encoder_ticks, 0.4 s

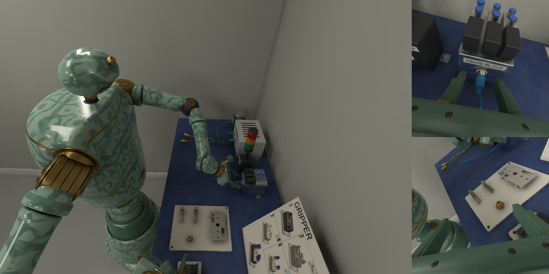R joints -35 61 26 115 -80 76 -86, 319 -323 126, 24 83 -50, 88 -40 -24, 110. L joints 84 5 -117 79 45 -74 -52, 605 6 53, 79 -1 -62, -1 -100 0, 50. Torso joints 378. Base. Camera 418 -552 835, 2 75 -66, 100 0 3
1655,2738,2343,3357,1141,2913,1064,110,3008,2109,716,2942,2561,1209,1455,50,378,0,0,2048

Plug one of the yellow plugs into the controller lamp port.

1655,2738,2345,3357,1142,2914,1065,110,3040,2142,735,3069,2637,1054,1554,50,377,0,0,2048
